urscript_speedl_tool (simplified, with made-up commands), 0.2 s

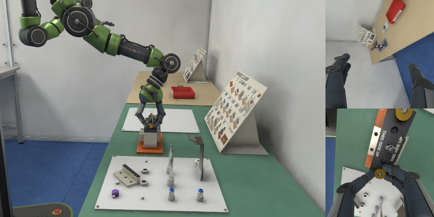R -32 374 1065, 1 100 -1, 91 -1 41, 15, tips 0 -18 145, 12 14 145, -12 15 146. L -334 93 1835, 55 50 67, -32 87 -38, 126, tips 0 75 145, 12 -74 147, -12 -74 147. Base. Camera 1282, 1 28 96, 100 -4 0

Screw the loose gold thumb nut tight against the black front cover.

right: speedl(in_tool([-0.002, -0.004, 0.005, 0.01, -0.02, 1.91]), a=5)
right: rq_move(254)
right: set_thumb([0.000, 0.000, 0.000])
right: set_index([0.000, 0.000, 0.000])
right: set_middle([0.000, 0.000, 0.000])
left: speedl(in_tool([0.000, 0.000, 0.000, 0.00, 0.00, 0.00]), a=5)
left: rq_move(0)
left: set_thumb([0.000, 0.000, 0.000])
left: set_index([0.000, 0.000, 0.000])
left: set_middle([0.000, 0.000, 0.000])
set_base([0.000, 0.000, 0.00])
